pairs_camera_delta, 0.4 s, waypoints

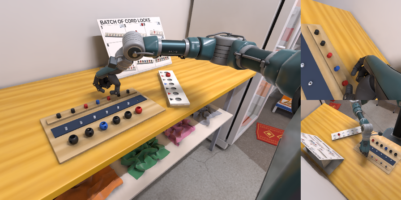R -167 -24 640, -5 84 53, -94 -22 26, 12, tips 17 28 107, 18 66 108, 6 43 74, -10 40 66, -21 39 59. Base. Camera 367, 4 -84 -53

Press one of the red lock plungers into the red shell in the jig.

position x=+0 y=+3 z=+0 rotation rx=+0.1 ry=-0.2 rz=-0.1 grip=+1 thumb thumb_x=+0 thumb_y=+0 thumb_z=-1 index index_x=+0 index_y=-1 index_z=+0 middle middle_x=+0 middle_y=+0 middle_z=+0 ring ring_x=+0 ring_y=+0 ring_z=+0 little little_x=+0 little_y=+0 little_z=+0 | base forward=+0 left=+0 turn_left=+0.0
